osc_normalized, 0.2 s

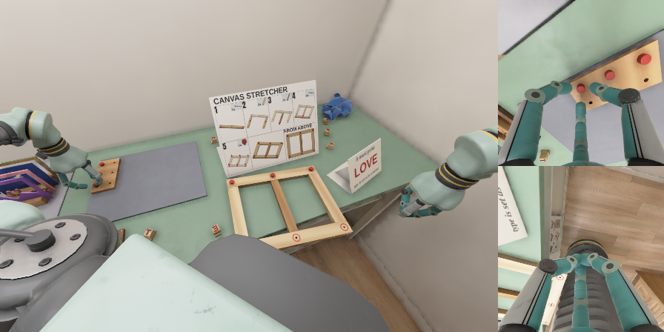R 509 -243 956, 1 0 -100, -88 -47 -1, 0, tips 0 -6 146, 4 3 147, -5 2 147. L 188 716 902, 0 0 -100, 68 73 0, 32, tips 0 24 147, 21 -12 147, -20 -12 146. Base. Head 27 48. Camera 94 38 1420, 59 30 -75, 45 -89 0

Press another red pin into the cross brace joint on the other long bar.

[0.000, 0.000, 0.000, 0.000, 0.000, 0.000, 0.33, 0.000, 0.000, 0.000, 0.000, 0.000, 0.000, 0.000, 0.000, 0.000, 0.002, -0.012, -0.061, 0.000, 0.000, 0.000, 0.55, 0.000, 0.000, 0.000, 0.000, 0.000, 0.000, 0.000, 0.000, 0.000, 0.000, 0.000, 0.000, 0.000, 0.000]
